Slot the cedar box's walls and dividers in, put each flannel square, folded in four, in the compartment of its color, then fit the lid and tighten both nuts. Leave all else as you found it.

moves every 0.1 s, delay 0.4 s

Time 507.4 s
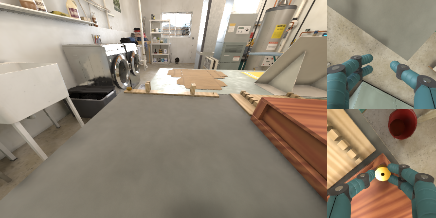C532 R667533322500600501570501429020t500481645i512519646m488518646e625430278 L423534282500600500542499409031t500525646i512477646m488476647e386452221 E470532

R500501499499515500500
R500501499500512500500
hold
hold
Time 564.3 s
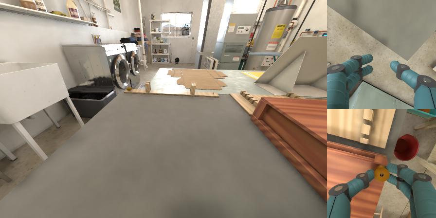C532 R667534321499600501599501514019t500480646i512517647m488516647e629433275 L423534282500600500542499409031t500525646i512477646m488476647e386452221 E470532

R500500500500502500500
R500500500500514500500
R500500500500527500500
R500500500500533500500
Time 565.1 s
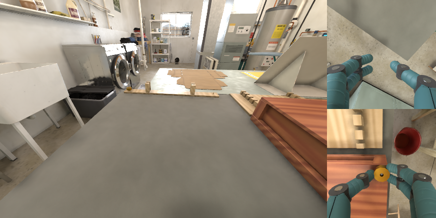C532 R667534321499600501598501481019t500480646i512517647m488516647e628432275 L423534282500600500542499409031t500525646i512477646m488476647e386452221 E470532

R500500500500534501500
R500500500499534501500
R500500500499534500500
R500500500500534500500
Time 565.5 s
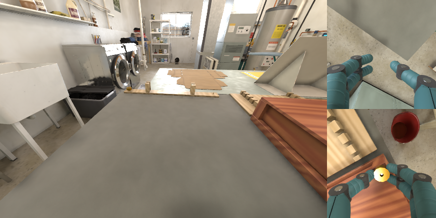C532 R667534321500600501576501436019t500480646i512517647m488516647e627432276 L423534282500600500542499409031t500525646i512477646m488476647e386452221 E470532

R500500500500534500500
R500500500500534500500
R500500500500533500500
R500500500500531500500
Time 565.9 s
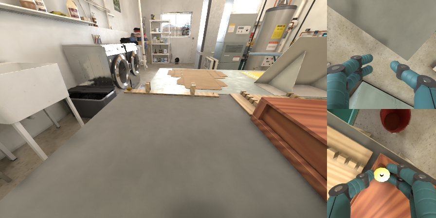C532 R667534322500600501534501406019t500480646i512517647m488516647e627431277 L423534282500600500542499409031t500525646i512477646m488476647e386452221 E470532

R500500500500519500500
R500500500500507500500
hold
hold
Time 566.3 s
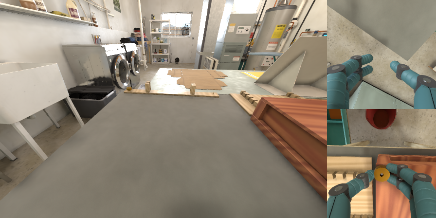C532 R668534322500600501484501401019t500480646i512517647m488516647e626431278 L423534282500600500542499409031t500525646i512477646m488476647e386452221 E470532

Rt500506498i500496499m500495498
Rt500502499i500499499m500498499
Rt500499500i500501500m500501500
Rt500498500i500502500m500502500
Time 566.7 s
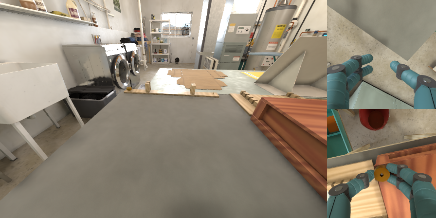C532 R668534322500600501473501404020t500480646i512517646m488517647e626431278 L423534282500600500542499409031t500525646i512477646m488476647e386452221 E470532

Rt500497500i500503500m500503500
Rt500496500i500505500m500504500
Rt500497500m500504500
Rt500499500m500504500
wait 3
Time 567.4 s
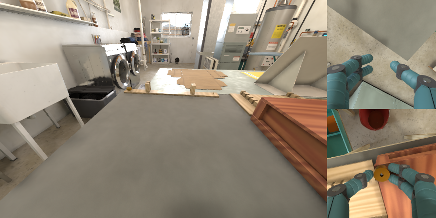C532 R668534322500600501473501404029t500475646i512522647m488521647e626431278 L423534282500600500542499409031t500525646i512477646m488476647e386452221 E470532

R500500500500493500500
R500500500500481500500
R500500500500473500500
R500500500500470500500
R500500500500469500500
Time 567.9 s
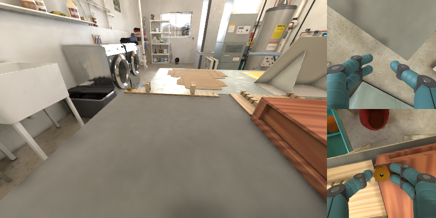C532 R668534322500600501474501403031t500475646i512523647m488524647e626431278 L423534282500600500542499409031t500525646i512477646m488476647e386452221 E470532

R500500500500469500500
R500500499501470500500
R500500500501470500500
R501500500500470500500
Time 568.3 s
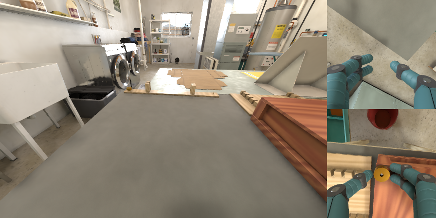C532 R667534322500600501515501401031t500475646i512523647m488524647e627431277 L423534282500600500542499409031t500525646i512477646m488476647e386452221 E470532

R501500500500470500500
R500500500500470500500
R500500499500469500500
R500500500500469500500
